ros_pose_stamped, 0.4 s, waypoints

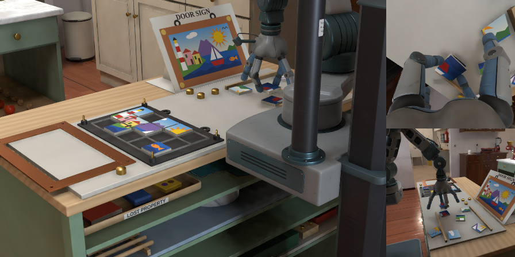R 435 -243 876, 3 -1 -100, 5 -100 1, 51, tips 0 -34 157, 97 0 156, 0 36 157, -97 0 156. Base. Camera -838 1086 1493, 72 -58 -38, -64 -77 -2
pose: {position: {x: 0.4354, y: -0.2428, z: 0.8758}, orientation: {x: 1.000, y: 0.026, z: 0.014, w: 0.003}}
gripper: {position: 0.0506}
thumb: {thumb_x: 0.0000, thumb_y: -0.0338, thumb_z: 0.1570}
index: {index_x: 0.0972, index_y: 0.0000, index_z: 0.1560}
middle: {middle_x: 0.0000, middle_y: 0.0359, middle_z: 0.1570}
ring: {ring_x: -0.0975, ring_y: 0.0000, ring_z: 0.1560}
base: {forward: 0.0000, left: 0.0000, turn_left: 0.000}

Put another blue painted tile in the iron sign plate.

pose: {position: {x: 0.4529, y: -0.0920, z: 0.8768}, orientation: {x: 0.962, y: 0.269, z: 0.034, w: 0.010}}
gripper: {position: 0.0355}
thumb: {thumb_x: 0.0000, thumb_y: -0.0289, thumb_z: 0.1557}
index: {index_x: 0.0971, index_y: 0.0000, index_z: 0.1561}
middle: {middle_x: 0.0000, middle_y: 0.0285, middle_z: 0.1547}
ring: {ring_x: -0.0973, ring_y: 0.0000, ring_z: 0.1561}
